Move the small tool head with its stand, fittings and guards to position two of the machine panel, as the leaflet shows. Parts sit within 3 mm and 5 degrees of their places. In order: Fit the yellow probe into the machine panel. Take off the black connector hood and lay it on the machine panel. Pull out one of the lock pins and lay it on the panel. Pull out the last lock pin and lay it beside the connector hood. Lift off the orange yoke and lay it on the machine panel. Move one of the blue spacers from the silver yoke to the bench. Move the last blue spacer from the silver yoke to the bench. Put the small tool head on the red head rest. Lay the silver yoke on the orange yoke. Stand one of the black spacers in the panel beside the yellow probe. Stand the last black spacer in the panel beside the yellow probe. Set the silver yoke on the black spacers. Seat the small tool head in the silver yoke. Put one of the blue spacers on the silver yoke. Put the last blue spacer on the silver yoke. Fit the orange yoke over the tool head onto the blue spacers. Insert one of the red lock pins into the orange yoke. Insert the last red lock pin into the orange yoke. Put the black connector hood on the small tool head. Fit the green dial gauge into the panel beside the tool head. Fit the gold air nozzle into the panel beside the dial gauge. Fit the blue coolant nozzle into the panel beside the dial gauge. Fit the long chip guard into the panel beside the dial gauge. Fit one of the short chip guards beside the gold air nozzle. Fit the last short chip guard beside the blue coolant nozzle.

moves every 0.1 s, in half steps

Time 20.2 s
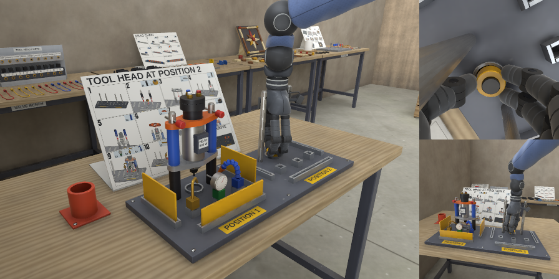C521 R548595472501600500520500402027t500475676i515523678m485524678e637460434

R499496498t500502500i500499500m500499500
Rt500499500i500501500m500501500
R499492498t500498500i500502500m500502500
R498474496t500497500i500504500m500504500
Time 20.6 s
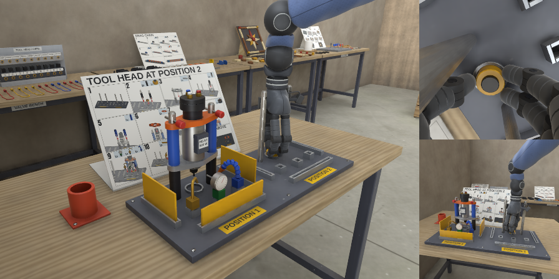C521 R548594472501600500520500402030t500472676i515525678m485525678e637460434

R498452496500498500500t500496500i500504500m500505500e503476497
R500436496500494500500t500488500i500513500m500512500e502464495
R501426497500486500500t500485500i500516500m500516500
R502406495500476500500i500514500
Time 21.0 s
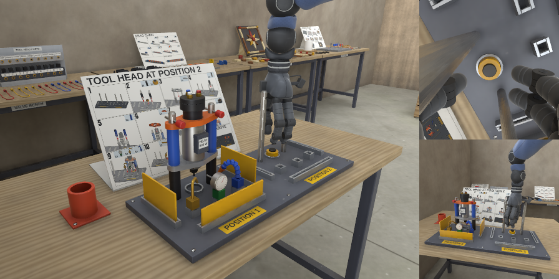C521 R548581472500600500527500404057t500459677i515538678m485539678e639452433

R501390493500468500500t500493500
R501376488500460500500e510428482
R498370481499454498500
R490368474499456498500
